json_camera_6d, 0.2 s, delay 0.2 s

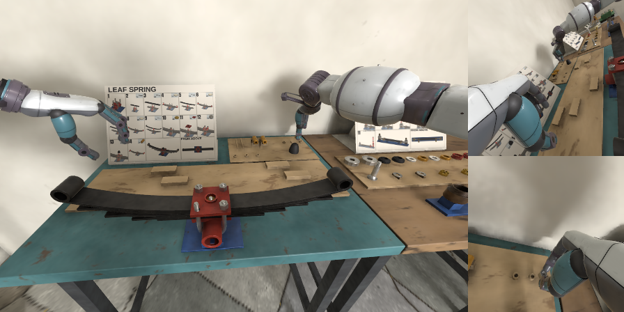R 293 -98 817, 0 86 51, 35 -48 80, 3, tips 22 43 153, 24 77 155, 9 55 84. L -335 -30 479, 19 73 66, -69 57 -45, 57, tips 21 -19 153, 30 -97 155, 6 -96 155. Base. Head -4 31. Camera 391, 0 -86 -52
{"right": {"position": [0.293, -0.098, 0.817], "rotation": [-0.936, -0.184, 0.299, 0.351, -0.481, 0.804], "gripper": 0.003, "thumb": [0.022, 0.043, 0.153], "index": [0.024, 0.077, 0.155], "middle": [0.009, 0.055, 0.084]}, "left": {"position": [-0.335, -0.030, 0.479], "rotation": [0.703, 0.367, -0.609, -0.686, 0.574, -0.446], "gripper": 0.057, "thumb": [0.021, -0.019, 0.153], "index": [0.030, -0.097, 0.155], "middle": [0.006, -0.096, 0.155]}, "base": [0.000, 0.000, 0.000], "head": [-0.070, 0.542]}

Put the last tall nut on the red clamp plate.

{"right": {"position": [0.291, -0.107, 0.810], "rotation": [-0.945, -0.171, 0.278, 0.326, -0.485, 0.811], "gripper": 0.000, "thumb": [0.023, 0.045, 0.152], "index": [0.024, 0.074, 0.154], "middle": [0.009, 0.055, 0.084]}, "left": {"position": [-0.335, -0.030, 0.479], "rotation": [0.703, 0.367, -0.609, -0.686, 0.574, -0.447], "gripper": 0.057, "thumb": [0.021, -0.019, 0.153], "index": [0.030, -0.097, 0.155], "middle": [0.006, -0.096, 0.155]}, "base": [0.000, 0.000, 0.000], "head": [-0.069, 0.542]}
